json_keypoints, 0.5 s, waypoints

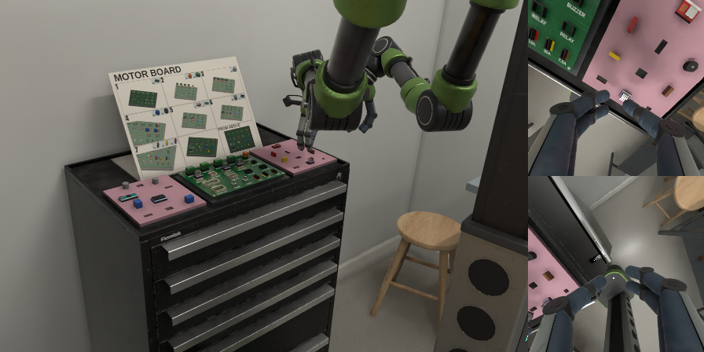R 482 -420 88, 0 0 -100, -54 -84 0, 26, tips 0 -22 145, 12 21 147, -12 21 147. L 510 -218 77, -4 12 -99, 32 -94 -13, 18, tips 0 18 145, 12 -17 147, -12 -16 146. Base. Camera -286 844 593, 61 -67 -43, -73 -68 3
{"right": {"points": [482.1, -419.4, 208.5, 494.1, -400.3, 88.4, 469.4, -439.0, 88.5], "thumb": [0.0, -22.0, 145.0], "index": [11.5, 21.4, 146.9], "middle": [-11.5, 20.7, 146.7]}, "left": {"points": [515.1, -232.6, 195.5, 516.1, -235.8, 74.1, 504.0, -200.4, 78.9], "thumb": [0.0, 18.0, 145.3], "index": [11.5, -17.0, 146.9], "middle": [-11.5, -16.5, 146.4]}, "base": [0.0, 0.0, 0.000]}

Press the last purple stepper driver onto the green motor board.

{"right": {"points": [482.2, -419.9, 208.6, 494.2, -400.9, 88.5, 469.5, -439.4, 88.6], "thumb": [0.0, -22.1, 144.9], "index": [11.5, 22.0, 147.3], "middle": [-11.5, 19.8, 146.0]}, "left": {"points": [503.0, -249.0, 177.6, 504.0, -251.9, 56.2, 492.3, -217.5, 60.8], "thumb": [0.0, 17.1, 145.2], "index": [11.5, -17.9, 146.9], "middle": [-11.5, -16.0, 146.4]}, "base": [0.3, -0.8, 0.000]}
